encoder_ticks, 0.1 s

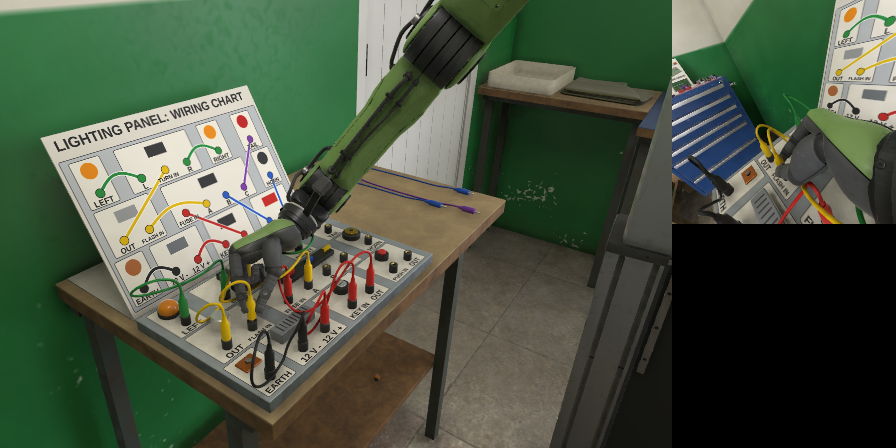R joints -18 38 30 45 108, 253 -541 879, 66 42 -62, 54 -84 -1, 0, tips 12 36 124, 16 53 126, 7 46 63, -11 43 55. Torso joints 939. Camera 700 -112 1332, -75 -48 -47, -54 84 1
1842,2483,2386,2555,3273,0,12,36,124,16,53,126,7,46,63,-11,43,55,939

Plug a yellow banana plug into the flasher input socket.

1855,2475,2364,2560,3269,0,18,65,112,23,25,111,7,45,63,-10,43,56,939
